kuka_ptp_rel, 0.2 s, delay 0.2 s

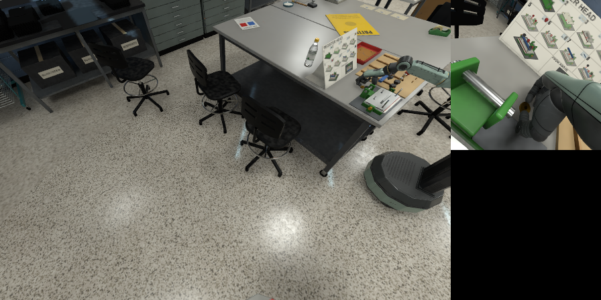R joints -9 28 72 -10 -64 16, 763 99 911, 0 0 -100, 100 -9 0, 12, tips 23 33 129, 24 76 130, 8 53 90, -13 49 80. Torso joints 750. Base. Camera 789 1657 1841, 37 -42 -83, -77 -63 -3

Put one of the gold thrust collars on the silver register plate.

PTP_REL {A1 0.00, A2 0.01, A3 -0.05, A4 0.00, A5 0.04, A6 0.01}
GRIP(6.7)
SET_thumb({thumb_x 0.0, thumb_y 1.7, thumb_z -0.7})
SET_index({index_x 0.2, index_y -2.7, index_z -1.0})
SET_middle({middle_x 0.0, middle_y -1.0, middle_z -3.1})
SET_ring({ring_x 0.0, ring_y 0.0, ring_z -3.0})
